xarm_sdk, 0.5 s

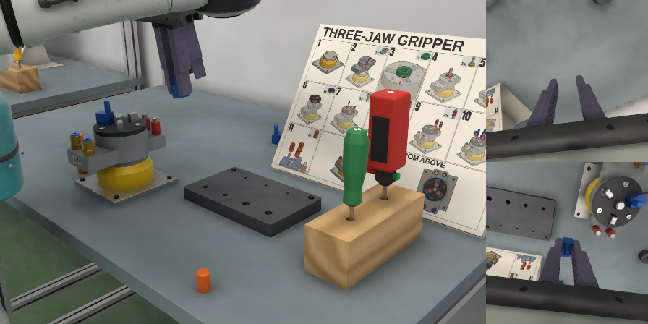R 424 20 186, 13 4 -99, -29 96 0, 17. L 544 208 170, 24 5 -97, 6 100 6, 33. Base. Camera 53 -853 414, 46 81 -37, 86 -50 -3
right.set_servo_cartesian([424.3, 20.0, 186.1, -179.8, 7.8, -163.1])
right.set_gripper_position(116)
left.set_servo_cartesian([544.0, 207.9, 169.8, 176.2, 14.0, 175.7])
left.set_gripper_position(221)
base.move(0.0, 0.0, 0.0)

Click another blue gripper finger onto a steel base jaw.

right.set_servo_cartesian([377.2, 48.2, 186.9, -180.0, 7.6, -164.2])
right.set_gripper_position(0)
left.set_servo_cartesian([611.5, 175.8, 147.1, 176.9, 17.7, 185.3])
base.move(-0.1, 0.0, 0.0)
